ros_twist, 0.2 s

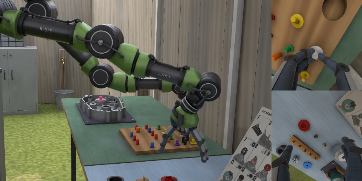R 708 -237 133, 0 -1 -100, 94 -34 0, 126, tips 0 -75 146, 12 74 147, -12 74 147. L 737 275 41, -7 -4 -100, 77 63 -8, 5, tips 0 10 144, 12 -14 146, -12 -11 146. Base. Camera 668 -1392 567, -10 97 -20, 99 11 3

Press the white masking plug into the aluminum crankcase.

right_twist: {linear: {x: 0.000, y: 0.000, z: 0.000}, angular: {x: 0.00, y: 0.00, z: 0.00}}
right_gripper: {position: 0.126}
right_thumb: {thumb_x: 0.000, thumb_y: 0.000, thumb_z: 0.000}
right_index: {index_x: 0.000, index_y: 0.000, index_z: 0.000}
right_middle: {middle_x: 0.000, middle_y: 0.000, middle_z: 0.000}
left_twist: {linear: {x: 0.002, y: -0.001, z: 0.011}, angular: {x: 0.00, y: 0.00, z: 0.00}}
left_gripper: {position: 0.000}
left_thumb: {thumb_x: 0.000, thumb_y: -0.005, thumb_z: -0.005}
left_index: {index_x: 0.000, index_y: 0.005, index_z: -0.003}
left_middle: {middle_x: 0.000, middle_y: 0.005, middle_z: -0.005}
cmd_vel: {linear: {x: 0.000, y: 0.000}, angular: {z: 0.00}}
